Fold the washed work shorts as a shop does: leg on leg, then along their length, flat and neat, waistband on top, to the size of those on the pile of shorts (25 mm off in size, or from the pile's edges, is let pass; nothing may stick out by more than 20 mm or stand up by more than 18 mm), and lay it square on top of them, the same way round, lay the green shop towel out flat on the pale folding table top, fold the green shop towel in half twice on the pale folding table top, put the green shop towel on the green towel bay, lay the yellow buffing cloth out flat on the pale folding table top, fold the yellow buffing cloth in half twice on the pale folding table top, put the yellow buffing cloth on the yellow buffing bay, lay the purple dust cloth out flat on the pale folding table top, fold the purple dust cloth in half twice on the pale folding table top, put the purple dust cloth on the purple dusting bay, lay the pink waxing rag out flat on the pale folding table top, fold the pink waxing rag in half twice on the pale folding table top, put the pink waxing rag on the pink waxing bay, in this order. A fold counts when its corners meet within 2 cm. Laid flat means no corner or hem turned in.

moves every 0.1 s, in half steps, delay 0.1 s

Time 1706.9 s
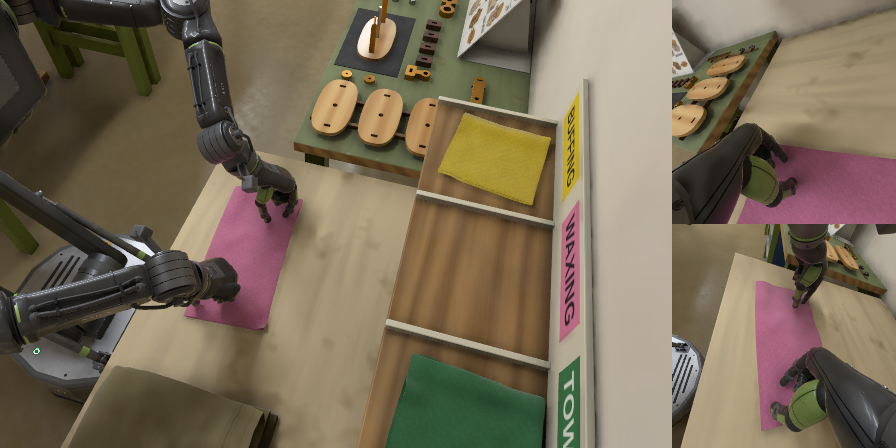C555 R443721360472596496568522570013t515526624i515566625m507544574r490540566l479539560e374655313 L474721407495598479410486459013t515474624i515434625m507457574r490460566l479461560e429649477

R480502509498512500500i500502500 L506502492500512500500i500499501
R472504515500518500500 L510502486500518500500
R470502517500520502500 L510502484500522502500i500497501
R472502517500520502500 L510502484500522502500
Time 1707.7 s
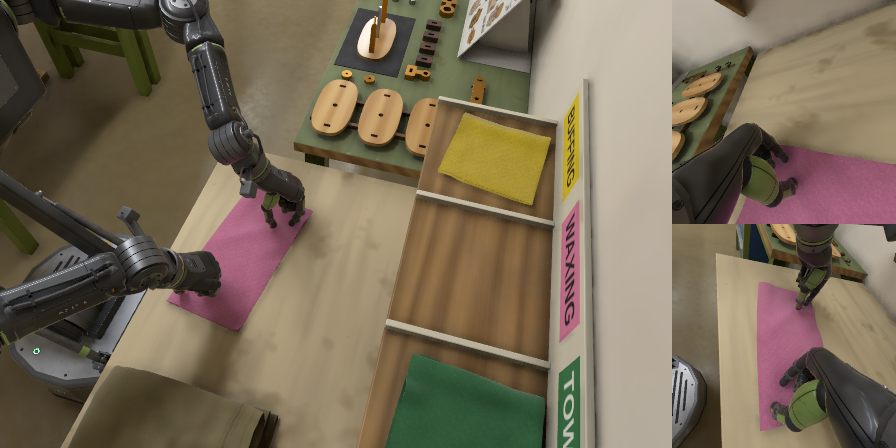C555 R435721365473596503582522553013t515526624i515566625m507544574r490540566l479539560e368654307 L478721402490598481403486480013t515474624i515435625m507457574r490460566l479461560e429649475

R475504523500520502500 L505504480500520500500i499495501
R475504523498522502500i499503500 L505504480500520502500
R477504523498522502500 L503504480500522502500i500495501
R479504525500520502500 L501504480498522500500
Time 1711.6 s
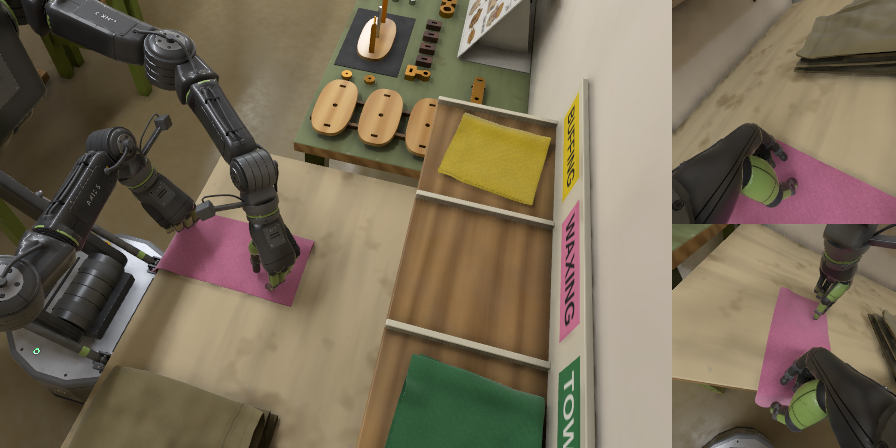C555 R425719405491596527581523447015t515526624i515569626m507544574r490540566l479539560e385667332 L469719369478598501441486580015t515474624i515431626m507457574r490460566l479461560e424657451

R496478502i500499500 L498478502
R498486502
L496494500
Ri500499500
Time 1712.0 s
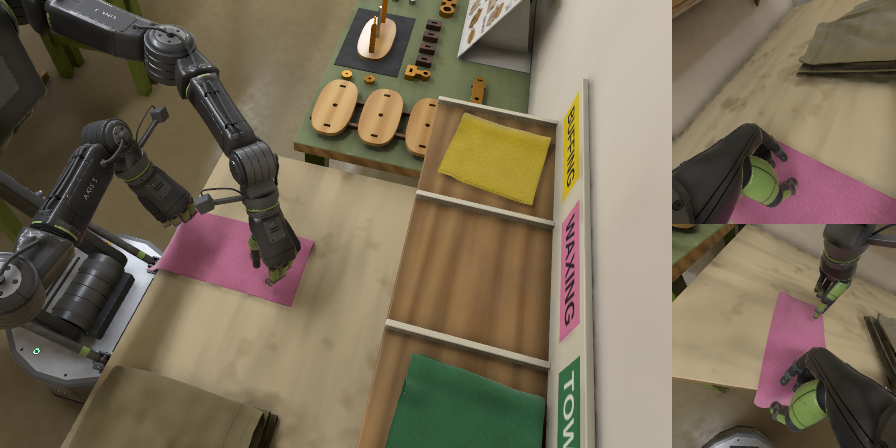C555 R425715405491596527581523447014t515526624i515568626m507544574r490540566l479539560e386666332 L470715369478598501441486580014t515474624i515432626m507457574r490460566l479461560e425655451

hold
hold
hold
R490494490500498496500t500494500i500506500 L492492518498496500500t500506500i500495500
R479490481500494490500t500482500i500518500 L487488534494494498500t500518500i500483500
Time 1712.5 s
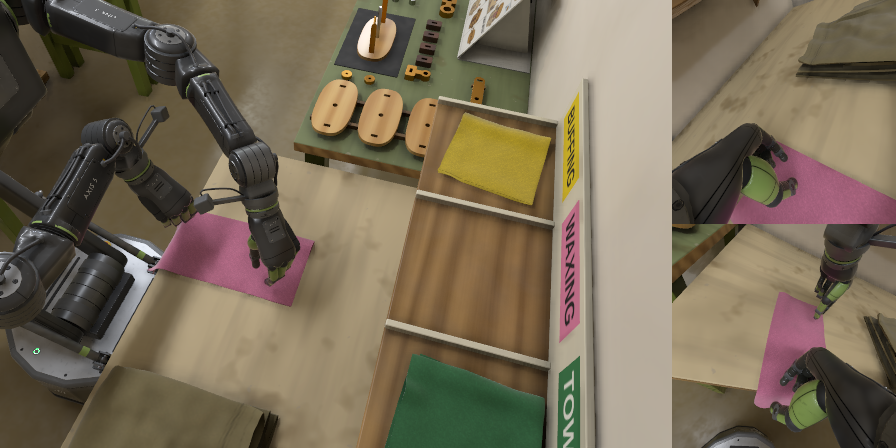C555 R425714405491596527582523447014t515526624i515567626m507544574r490540566l479539560e386666332 L469715369478598500441486579014t515474624i515432626m507457574r490460566l479461560e425655451

R471488473498490484500t500473500i500528500 L481482550490490498500t500528500i500473500
R467488471497488480500t500478500 L474476559488486498500
R465484465497486478500 L466472567486484498500
R463482461499484476500e461488443 L460472567484484498500e501490610
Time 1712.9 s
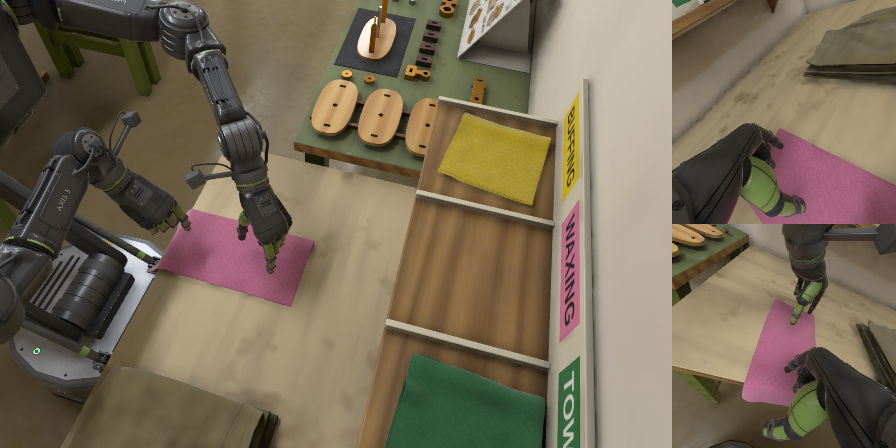C555 R419712399501597525588511453054t515500624i515595626m507544574r490540566l479539560e381665325 L465711380481598491434493575054t515501625i515406626m507457574r490460566l479461560e428654470

R465484465499484476500 L458476563484482498500
R469488469497484476500 L456482559484482498500
R477490475497484476500 L453486549484484498500
R483496476497484476500 L449494543484484496500
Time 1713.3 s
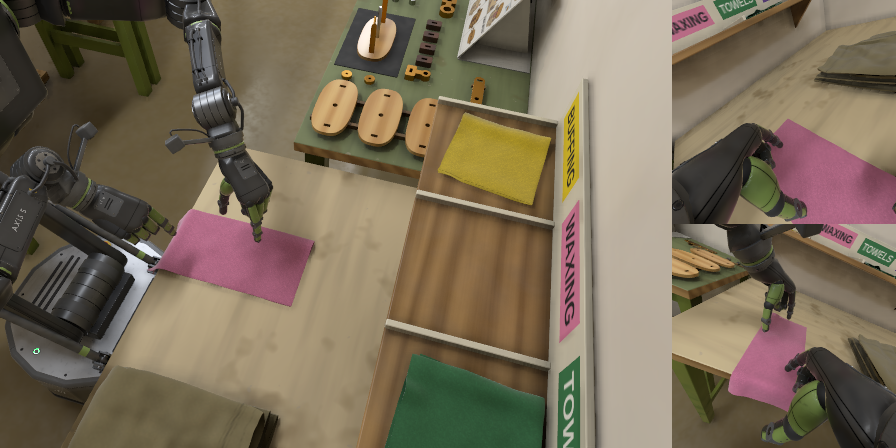C555 R413709391516596525593494464057t515497624i515596626m507544574r490540566l479539560e372663313 L457707393485596477424504565057t515503624i515405626m507457574r490460566l479461560e427653492

R489500478497486474500 L441498536484486488500
R492502482497488476500 L435500532486488482500
R496500484497490476500 L429502530485488478500
R498500486497490476500e465502481 L427504528483488476500
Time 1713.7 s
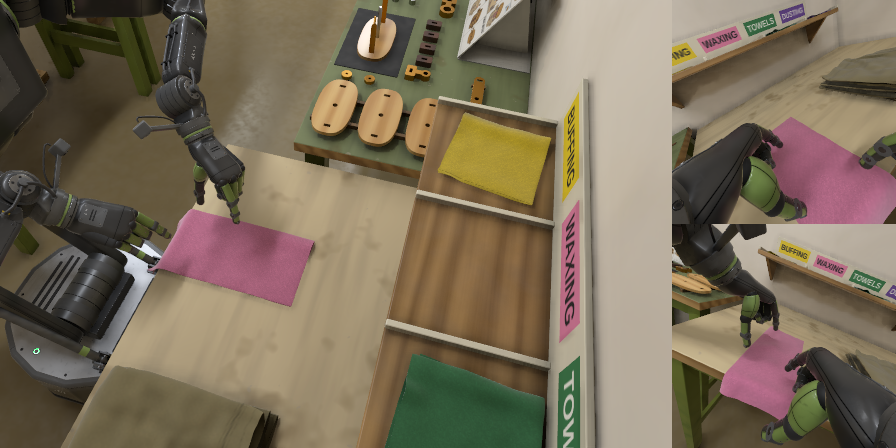C555 R411709387530592525594476474057t515497624i515596626m507544574r490540566l479539560e363665306 L444706400498594465419519556057t515503624i515405626m507457574r490460566l479461560e421660507

R500500486497490474500 L425506528483488476500
R502502486495490474500 L423508528483488476500e453558531
R502504490495490476500 L429512524485488476500
R500504492497490476500 L438514520485488476500
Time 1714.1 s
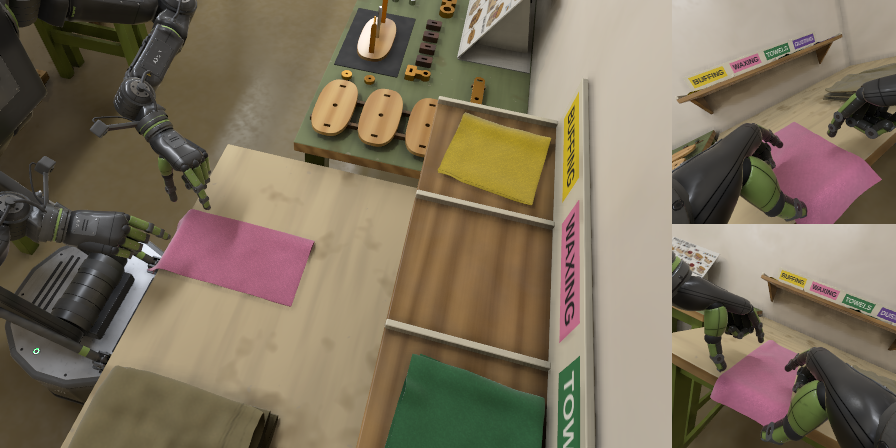C555 R412709384545586525589458482057t515497624i515596626m507544574r490540566l479539560e355666302 L429707406517587454420540545057t515503624i515405626m507457574r490460566l479461560e411672515

R498504496497492474500 L450514515485488476500
R496506498495492474500 L458512511485490474500
R492510500495496472500e484522504 L468514509487494472500e460540505
R488514502495500470500 L474518507489496470500
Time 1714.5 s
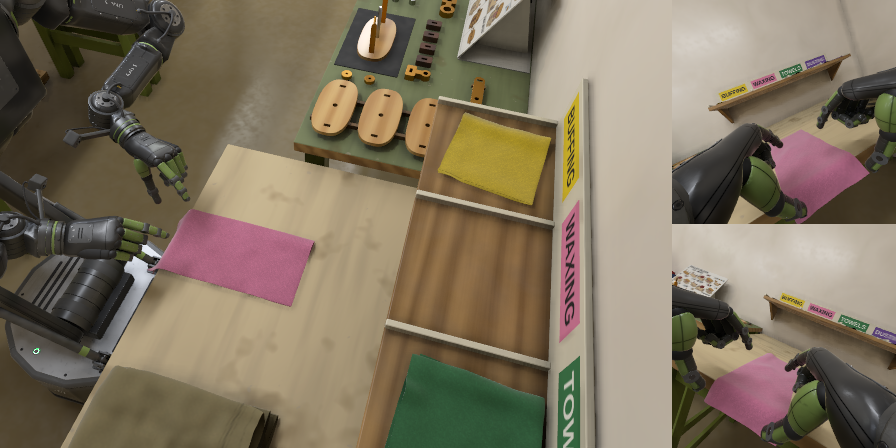C555 R413710383559577526581442489057t515497624i515596626m507544574r490540566l479539560e349669301 L420710409536577447426558533057t515503624i515405626m507457574r490460566l479461560e400684518

R482518504493500470500 L480520505489498470500
R478522507493502468500 L482522504489500470500
R478524507493502468500 L484526504489500470500
R480526507493502470500 L488528502489498470500
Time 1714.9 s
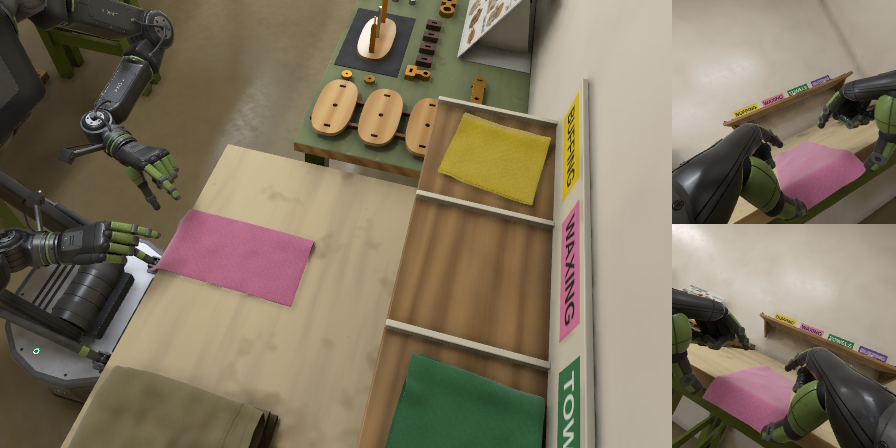C555 R409715384577560521563423492057t515497624i515596626m507544574r490540566l479539560e345679304 L416715410554560441442577526057t515503624i515405626m507457574r490460566l479461560e391692519

R486528504493502470500e503536524 L490528502491498470500e486522486
R492528502493502470500 L492528502491498470500
R500528500495502472500 L498528502491498472500
R504528498495504476500 L500528502491496476500
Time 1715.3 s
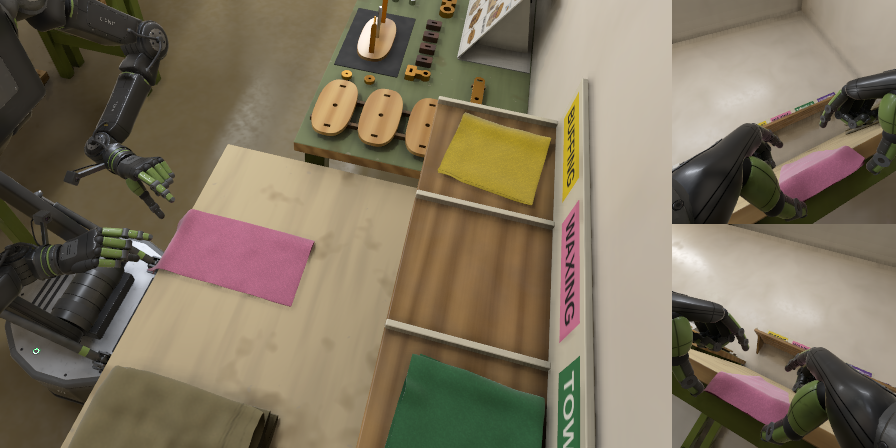C555 R407721384588543518545411495057t515497624i515596626m507544574r490540566l479539560e345687310 L415720410566543439460589519057t515503624i515405626m507457574r490460566l479461560e388697515

R506524498497504480500 L504524502494496482500
R506518498498502486500 L504520500494498486500
R504510500498502492500 L504510500
hold
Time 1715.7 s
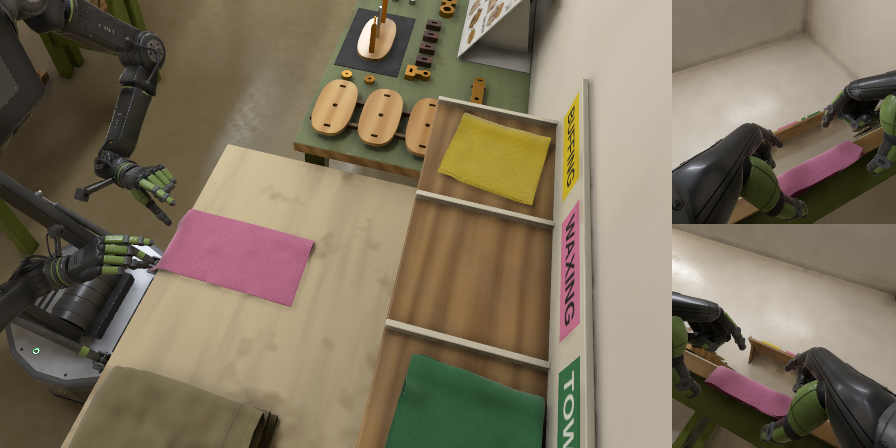C555 R409724384593533516534406496057t515497624i515596626m507544574r490540566l479539560e346691313 L416724410571533438469594515057t515503624i515405626m507457574r490460566l479461560e387700512

hold
hold
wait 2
L502500500
hold
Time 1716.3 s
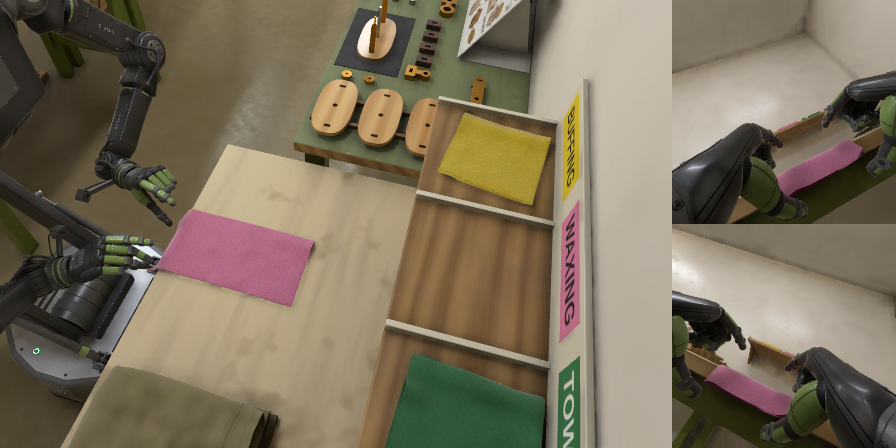C555 R409725384593533515534406496057t515497624i515596626m507544574r490540566l479539560e346692314 L416724411571533438469594515057t515503624i515405626m507457574r490460566l479461560e387700512

hold
hold
R502500498500500498500 L500502500500498496500
R504502498500500494500 L500506498498498494500
R504504498498500492500 L504508496496498492500
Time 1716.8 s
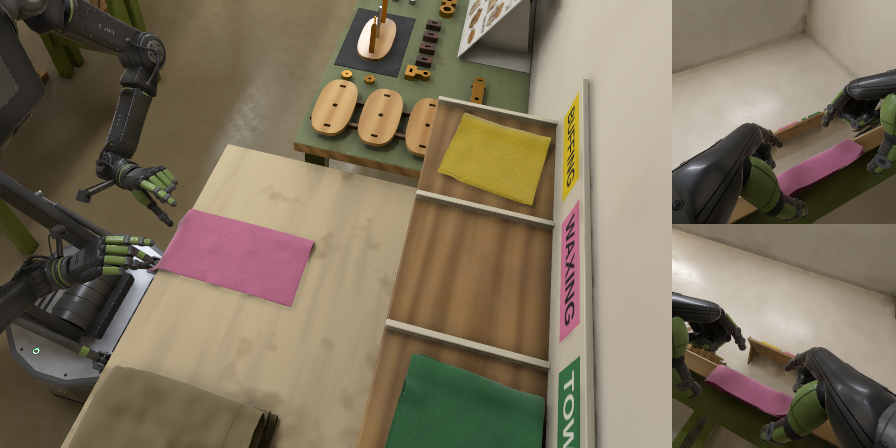C555 R409725383594532515533406496057t515497624i515596626m507544574r490540566l479539560e346692315 L416725410573532439471594514057t515503624i515405626m507457574r490460566l479461560e387701511

R506504496498502490500 L506510496496498490500
R512502496498502490500 L512506496498498490500
R516500494498500492500 L516502496498498492500
R522498491500500494500 L520500495
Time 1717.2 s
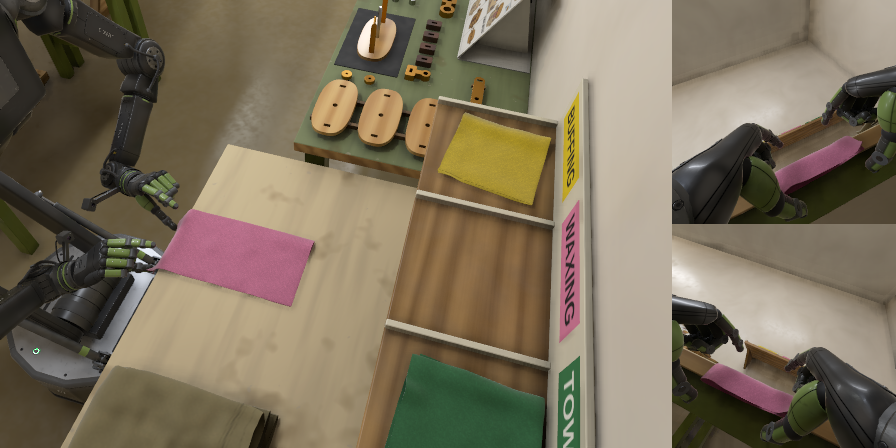C555 R411726383595526514527404497057t515497624i515596626m507544574r490540566l479539560e347693316 L418727410575526439476596512057t515503624i515405626m507457574r490460566l479461560e387702508

R524498491500500494500 L522500495498500496500
R524498491 L524498493498500496500
R522498493500500498500e516494504 L522496493
R520496495 L520496495
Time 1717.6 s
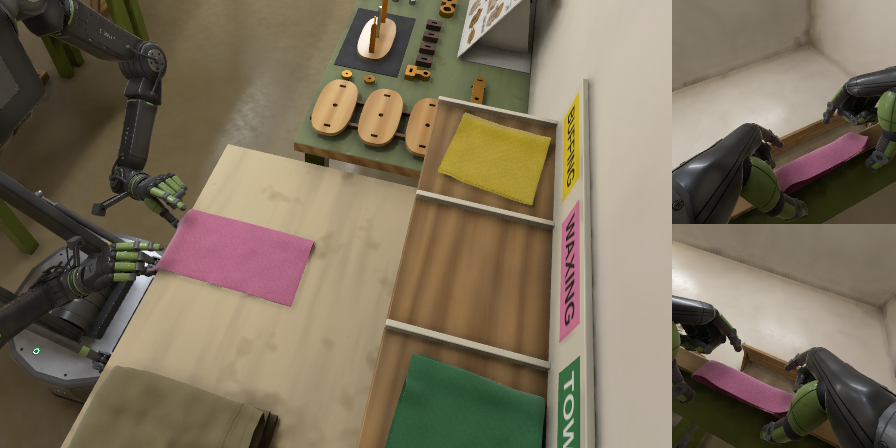C555 R416725381596523514523403498057t515497624i515596626m507544574r490540566l479539560e349693317 L423727408576522439479597510057t515503624i515405626m507457574r490460566l479461560e388703506

R516496496 L516496498
R510498496 L512498498
R504498498 L510498500
R502498500
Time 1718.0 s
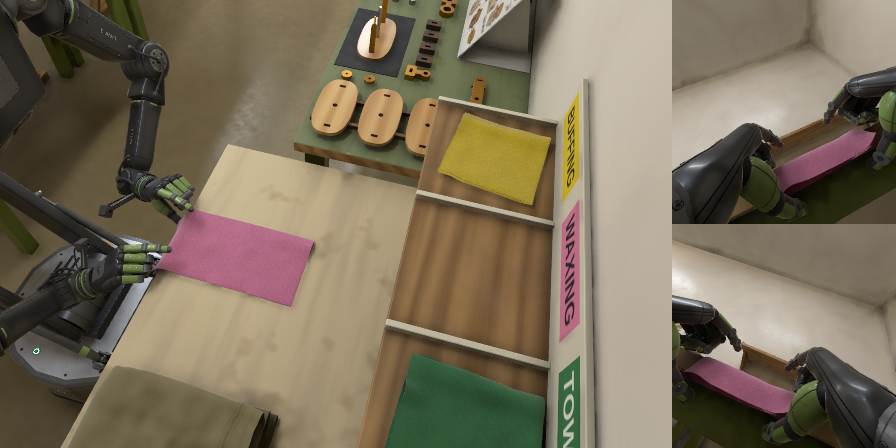C555 R419725380597522514523403497057t515497624i515596626m507544574r490540566l479539560e351692317 L427726407576522439479597510057t515503624i515405626m507457574r490460566l479461560e390702505

hold
hold
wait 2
R498496502 L500494500
R498494502 L498490500
